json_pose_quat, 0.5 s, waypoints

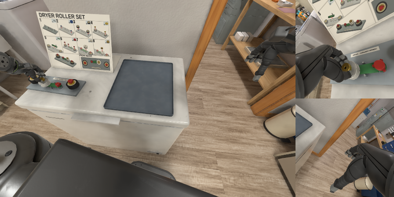R 498 -211 1093, 0 0 -100, 100 0 0, 81, tips 13 -10 103, 18 89 104, 3 89 105, -11 90 102, -24 88 86. L 356 680 916, -2 -1 -100, -82 -57 2, 18, tips 13 -25 104, 20 -55 105, 5 -56 104, -8 -33 54, -18 -33 49. Base. Camera 122 23 1319, 56 18 -81, 30 -95 0
{"right": {"position": [0.498, -0.211, 1.093], "rotation": [0.000, 0.707, 0.707, -0.001], "gripper": 0.081, "thumb": [0.013, -0.010, 0.103], "index": [0.018, 0.089, 0.104], "middle": [0.003, 0.089, 0.105], "ring": [-0.011, 0.090, 0.102], "little": [-0.024, 0.088, 0.086]}, "left": {"position": [0.356, 0.680, 0.916], "rotation": [0.011, 0.887, -0.461, -0.007], "gripper": 0.018, "thumb": [0.013, -0.025, 0.104], "index": [0.020, -0.055, 0.105], "middle": [0.005, -0.056, 0.104], "ring": [-0.008, -0.033, 0.054], "little": [-0.018, -0.033, 0.049]}, "base": [0.000, 0.000, 0.000]}

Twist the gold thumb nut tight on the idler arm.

{"right": {"position": [0.498, -0.212, 1.092], "rotation": [-0.001, 0.707, 0.707, -0.001]}, "left": {"position": [0.357, 0.681, 0.915], "rotation": [0.002, 0.563, -0.826, 0.001], "gripper": 0.002, "thumb": [0.014, -0.040, 0.099], "index": [0.019, -0.044, 0.102], "middle": [0.005, -0.046, 0.101], "ring": [-0.008, -0.033, 0.051], "little": [-0.017, -0.033, 0.045]}}
